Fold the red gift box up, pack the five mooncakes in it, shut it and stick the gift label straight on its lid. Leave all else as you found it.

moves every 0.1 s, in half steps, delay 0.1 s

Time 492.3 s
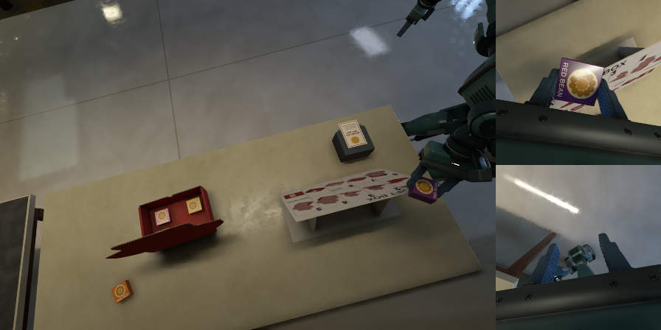C568 R654709480487599511563500577059e722669516 L600663291481590460410500543056e663640266

L546516606500510500500e476476530
L541536606501510498500e464484533
L526554602502512497500
L512568601505514497500
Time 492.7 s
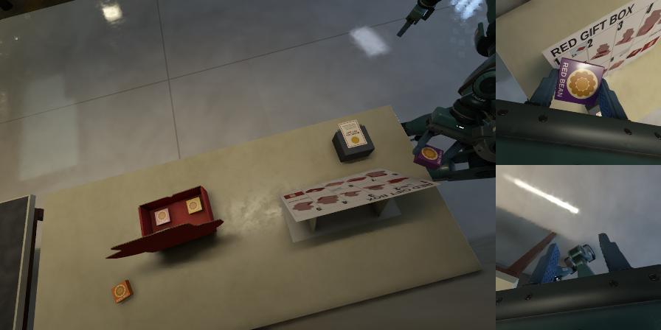C568 R654709480487599511563500577059e722669516 L610666314477589460413500550056e659634272

L501580595507514495500
L493586586507512495500e455488551
L491582572507512495500e458494546
L493578561507512495500e459502542
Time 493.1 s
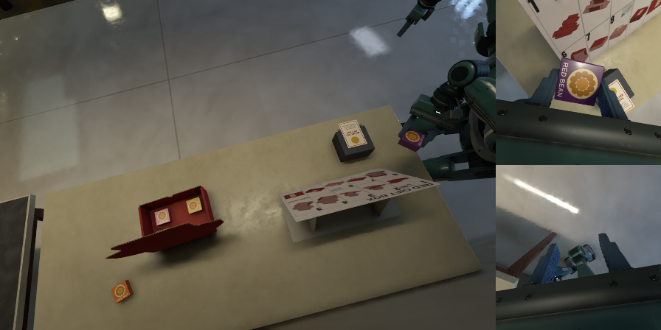C568 R654709480487599511563500577059e722669516 L611682334475590464418501558056e649630283

L494552539
L499524517
hold
hold
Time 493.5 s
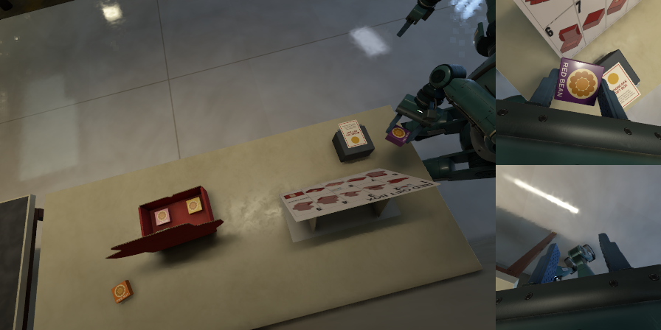C568 R654709480487599511563500577059e722669516 L610693343475591467422501562056e643630290

hold
B500499501
B500498503
B501496505
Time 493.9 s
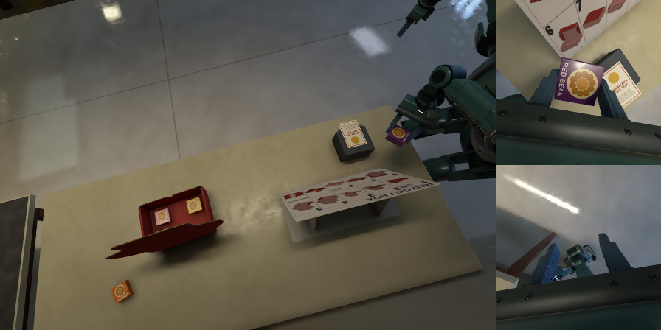C568 R654709480487599511563500578059e722669516 L610693343475591468421501562056e643630290

B501494508
B501491511
B501490513
B502488516
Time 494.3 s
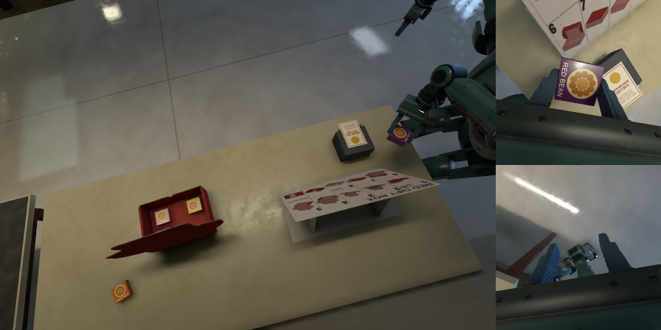C568 R651709482486599510561500579059e719669518 L611693343476591467420501560056e646630290

B502486519
B502484521
L500498500 B502482523
B503481525
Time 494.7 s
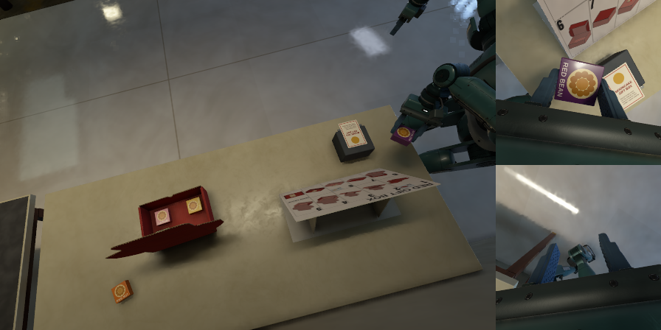C568 R646709484486599510556500583059e712669524 L614693344478591466416501555056e652630293

B503479527
B504477530
B504476532
B504474534
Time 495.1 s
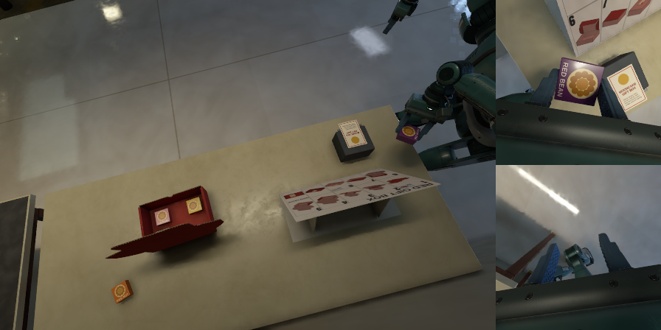C568 R638709487485599508549500587059e701669533 L619693344481591464412501547056e660630297

B504473535
B504472537
B505470540
B505469541
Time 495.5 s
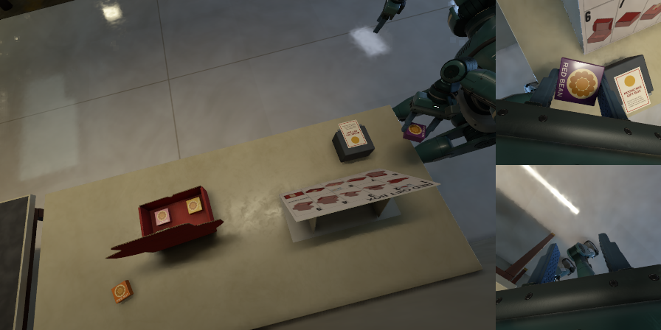C568 R627709490484599507538500592059e685669542 L624693346486591462407501537056e670630303

B505467543
B505466544
B506465546
B506465546
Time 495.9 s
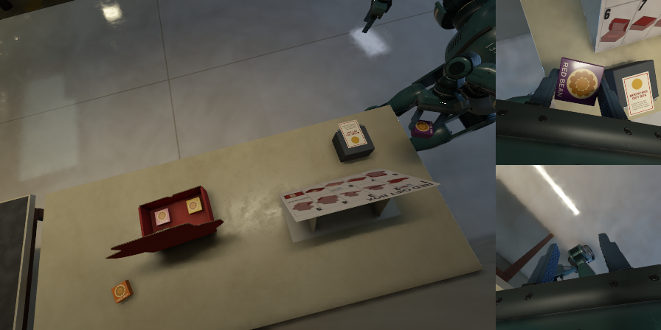C568 R614709492483599504526500597059e665669551 L631693349491591461403501524056e682630312

B506464548
B506463549
B506463549
B507462550
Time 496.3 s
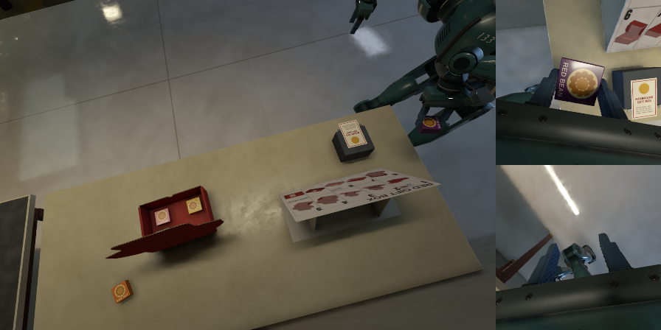C568 R600709491483599502511500599059e641669558 L637693352497591460400501509056e693630324

B507461551
B506461551
B506461551
L500500500 B507461552
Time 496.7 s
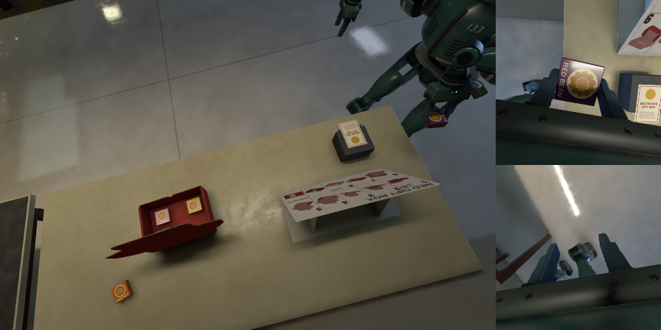C568 R583708488483599499493500600059e608669561 L644693358504591460400501491056e706630342

B507461552
B507461552
B507461551
B506461551
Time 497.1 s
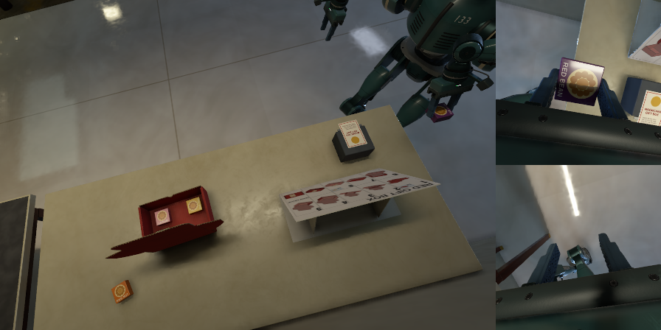C568 R569709484483599496479500598059e588669560 L649693364510591461403501477056e711630354

B506461551
B506462550
B507463549
B507463549
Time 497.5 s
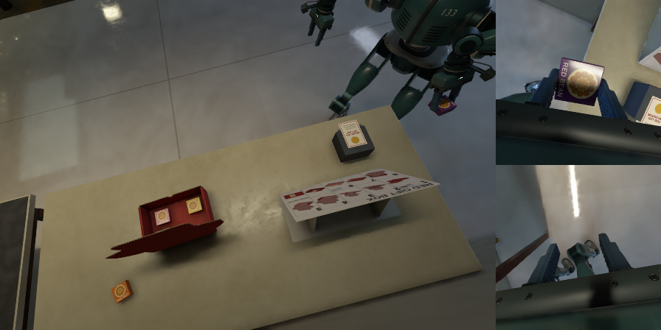C568 R556709477484599494464500593059e562669555 L653693371516591463407501462056e716630371

B506464548
B505464547
B505465546
B506466545
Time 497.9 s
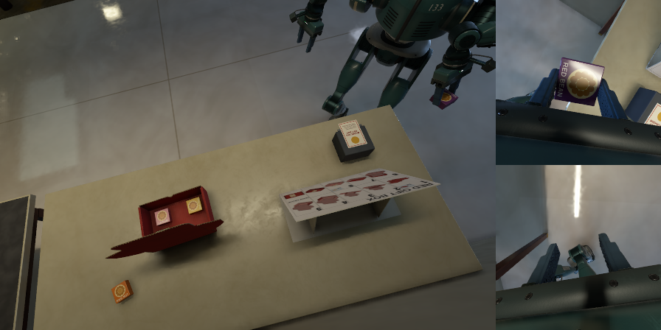C568 R544709468485599491450500587059e538669546 L656693378521591466414501449056e718630388

B506467543
B505468542
B504470540
B504471538
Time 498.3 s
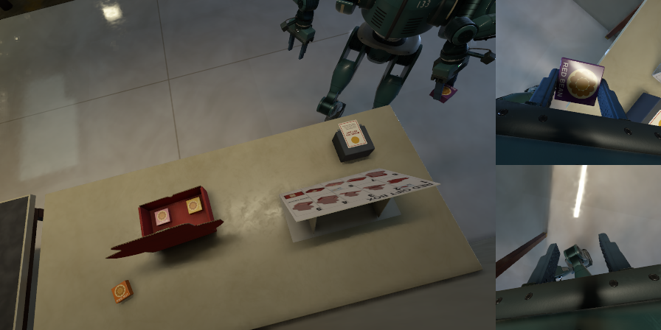C568 R535709459486599490439500579059e518669535 L658693384526591469422501438056e718630403

B504472536
B505473535
B504475533
B503477531
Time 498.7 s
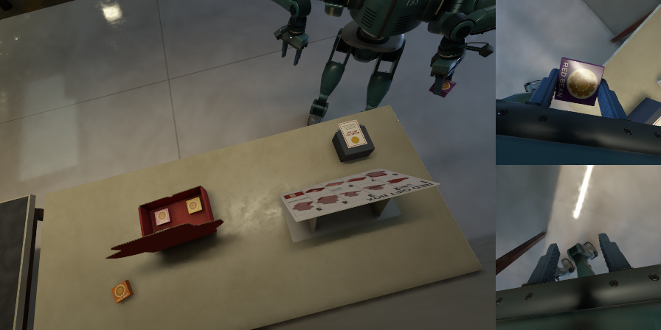C568 R528709450488599488431500572059e503669524 L659693390529591472429501430056e716630415

B503479528
B503481525
B503482524
B502483522
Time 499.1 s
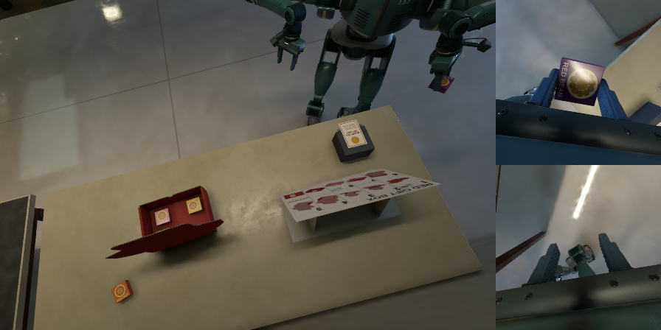C568 R524709443489599487425500566059e492669514 L659693394531591474435501424056e714630425

B502485519
B502488516
B502489514
B501491512
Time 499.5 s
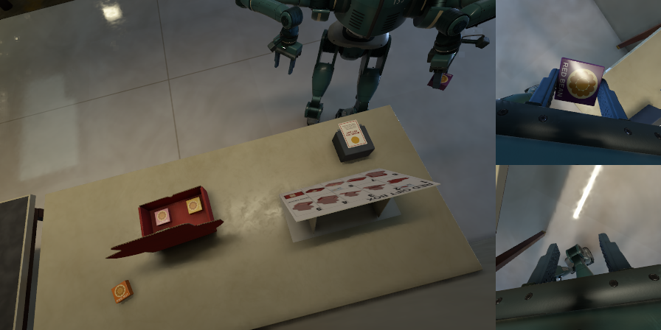C568 R521709438490599486421500561059e485669506 L659693397533591476440501420056e712630431

B501493509
B500495506
B500497504
hold
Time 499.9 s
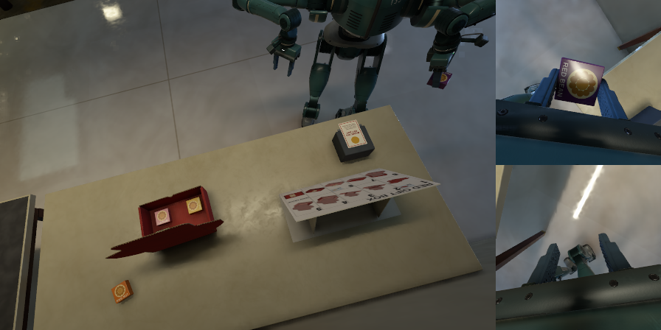C568 R520709436490599486420500559059e481669503 L659693398533591477442501419056e711630434

B500499500
B501498500
B501496502
B502493503
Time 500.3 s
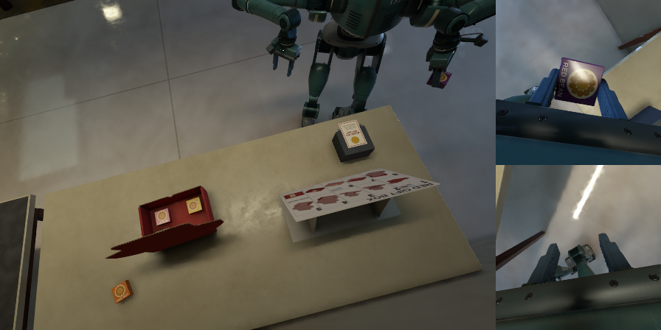C568 R519709436490599486419500559059e481669502 L658693398533591477442501418056e710630435

B502491503
B502490503
B502489503
B503487504
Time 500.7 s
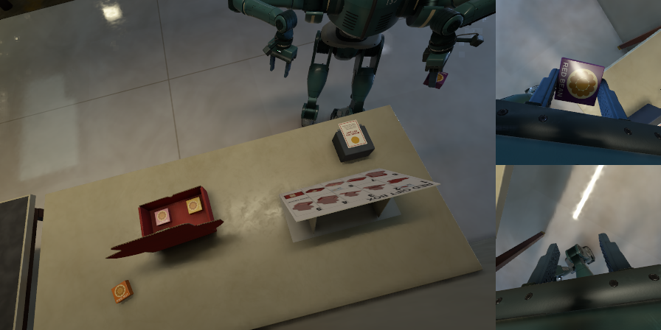C568 R516709435490599486419500558059e477669501 L655693399534591477443501418056e707630435

B504486505
B504484506
B504482506
B504481506
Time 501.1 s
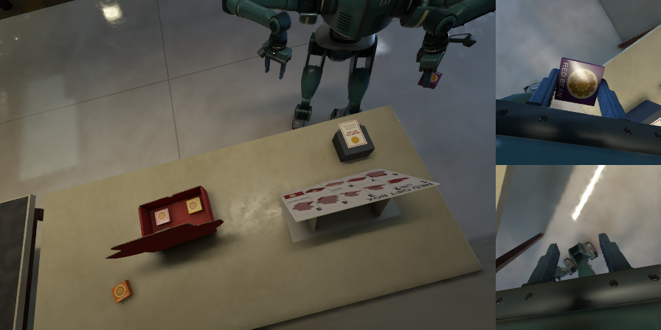C568 R510709433490599486418500557059e470669499 L650693399534591478444501417056e702630436

B505479507
B505478508
B505476508
B506475508
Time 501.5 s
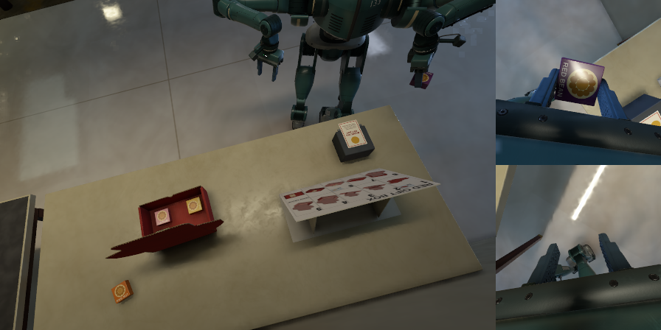C568 R502709430491599486417500555059e461669495 L642693400534591479446501416056e694630438

B507473509
B507472510
B507471510
B507470510
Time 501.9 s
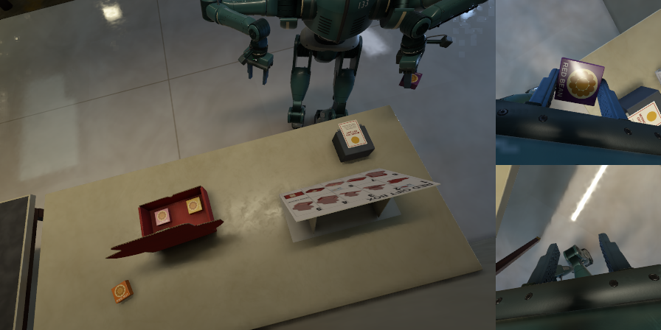C568 R492709426491599485415500553059e449669491 L633693400535591480449501414056e683630440

B507469511
B507468511
B508467511
B508465512
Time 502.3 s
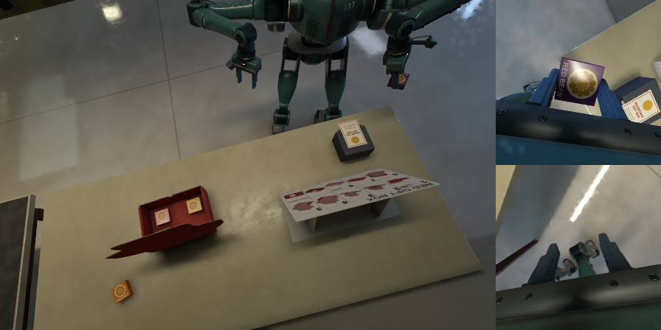C568 R480708422491599485413500550059e436669485 L622693400536591481451501413056e672630442

B508465512
B509464512
B509463512
B509463513
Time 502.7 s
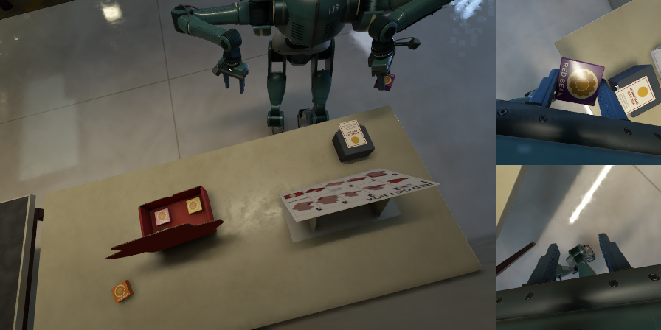C568 R467709416492599485412500547059e420669477 L610693400536591482455501411056e658630443

B509462513
B509462513
B509461513
B509461514
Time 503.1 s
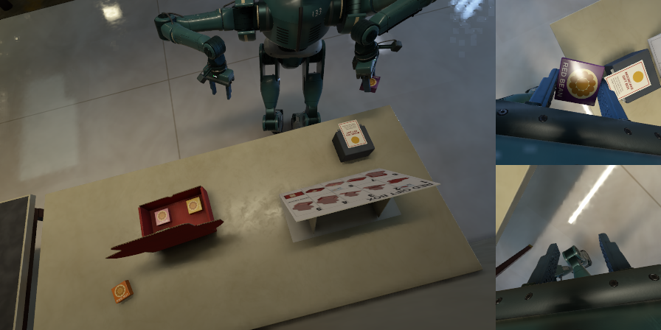C568 R453709409493599485410500543059e404669469 L596693399537591484458501409056e643630444

B509460514
B510460513
B510460513
B510460514
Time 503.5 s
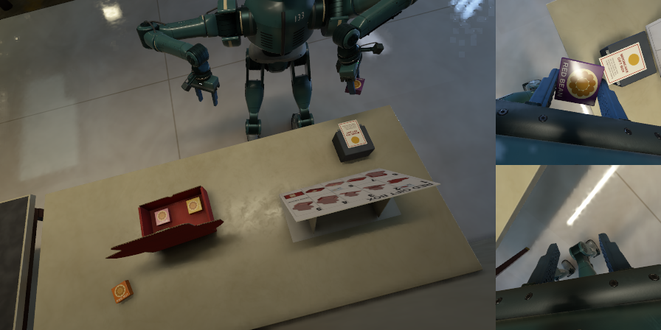C568 R437709401493599484408500539059e384669456 L581693397538591485463501407056e623630444

B509461514
B509461513
B509460513
B510460513
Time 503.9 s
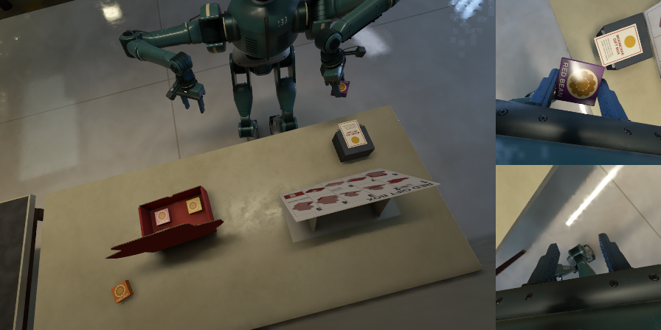C568 R425708394494599484406500535059e372669449 L569693395538591487466501406056e611630444

B509461513
B509462513
B509462513
B509462513
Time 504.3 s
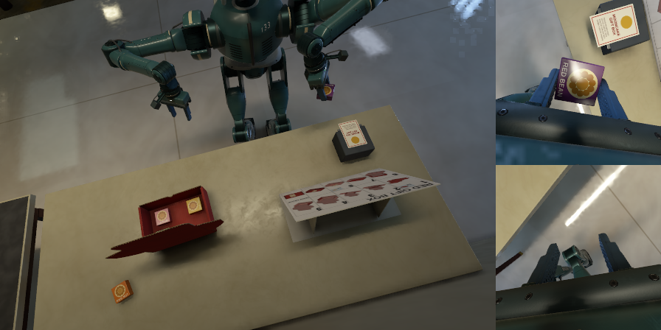C568 R412708385495599484405500532059e356669438 L556693393539591488470501405056e596630443

B509463513
B509464513
B509464512
B508466511
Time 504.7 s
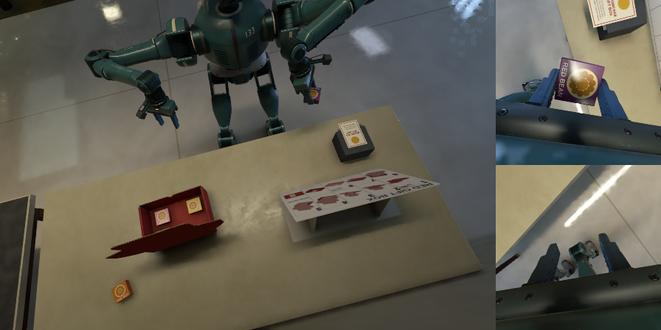C568 R398709375495599484404500527059e339669424 L542693389539591490474501403056e578630441

B508467511
B507467511
B507468511
B507470511
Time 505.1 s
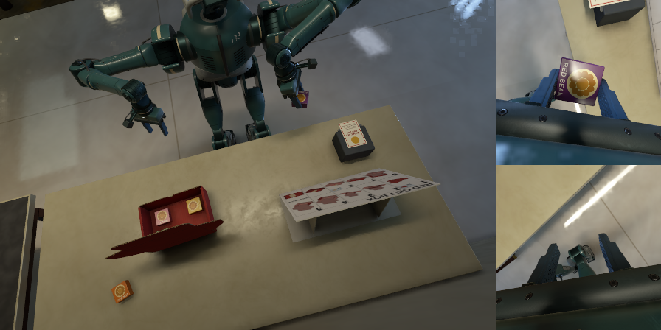C568 R388709367496599483403500524059e326669414 L530693386540591492478501403056e565630439

B507471510
B507472510
B507473509
B506474509
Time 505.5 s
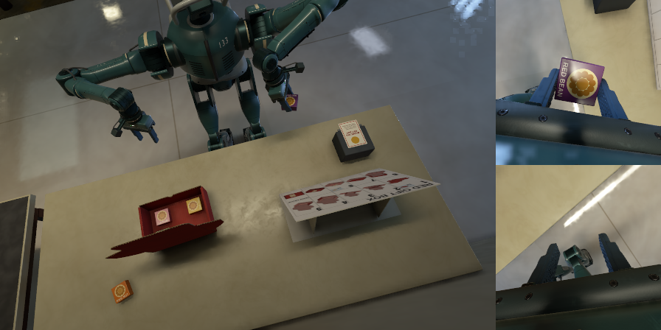C568 R380709361496599483402500521059e319669407 L522693383540591493480501402056e556630438

B505475508
B505477508
B505478507
B505480507
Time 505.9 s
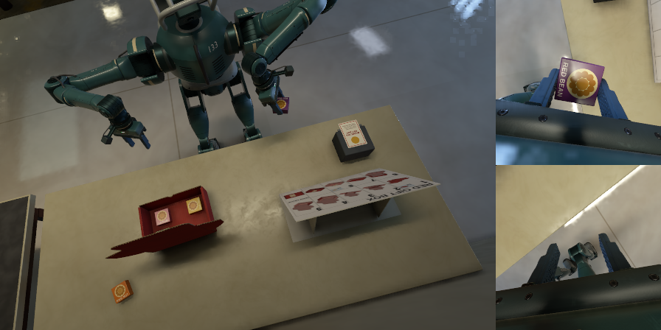C568 R373709354497599483402500519059e310669399 L514693381540591494483501401056e547630436

B505482506
B504483506
B503484505
B503486505
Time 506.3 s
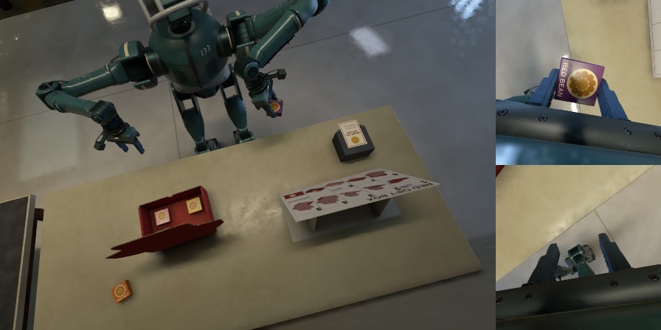C568 R367709349497599483401500517059e304669392 L508693378540591495485501401056e539630434

B503488504
B502490503
B502492503
B502493503
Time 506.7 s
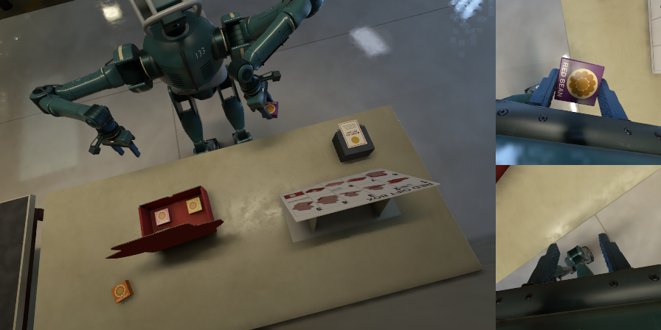C568 R364709346497599483401500516059e299669388 L505693377540591495486501401056e535630433

B501495502
B501497501
B500498500
hold
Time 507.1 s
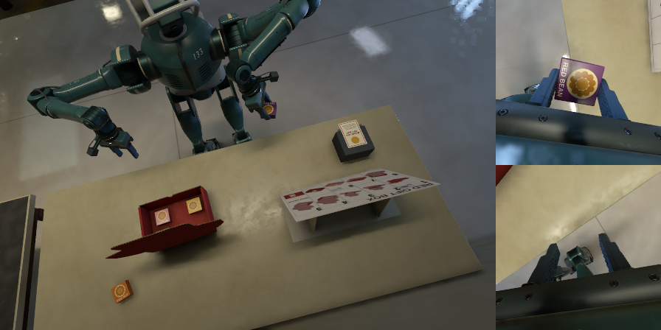C568 R363709345497599483401500515059e298669386 L503693376540591495486501401056e533630433

hold
hold
hold
B501499500
B503495500
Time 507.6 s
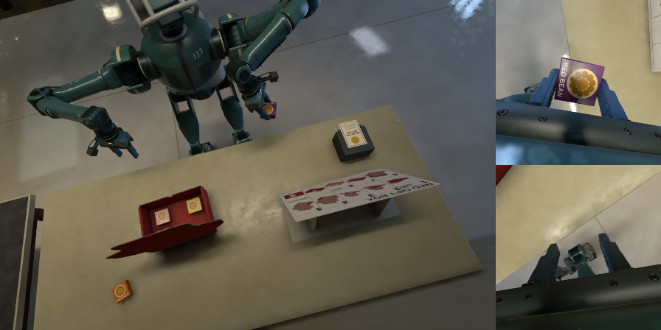C568 R363709345497599483401500515059e297669386 L503693376540591495486501401056e532630432

B505490501
B508485501
B511481501
B513477501
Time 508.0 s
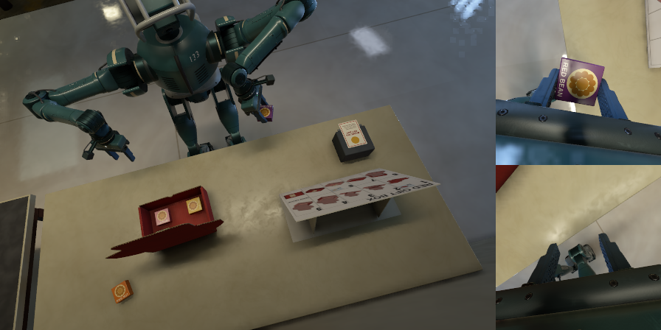C568 R359708341497598483401500515059e294669383 L499693372540591495487501401056e529630430

B515474501
B517471502
B518468502
B519466502
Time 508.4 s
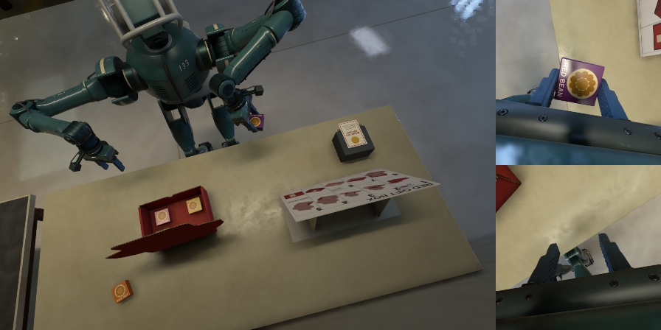C568 R348709329497599483401500515059e282669370 L488693361540591495487501401056e517630418

B520465502
B521464502
B521464502
B521464502
